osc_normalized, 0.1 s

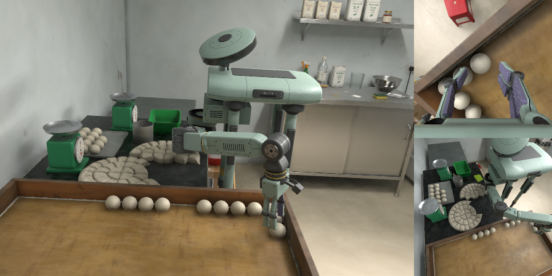R -26 554 82, -12 0 -99, 58 81 -7, 64. Base. Camera 216 1521 717, -1 -93 -36, -100 -1 6

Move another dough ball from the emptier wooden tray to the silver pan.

[-0.006, 0.008, -0.059, 0.000, 0.000, 0.000, -0.07, 0.000, 0.000, 0.000]
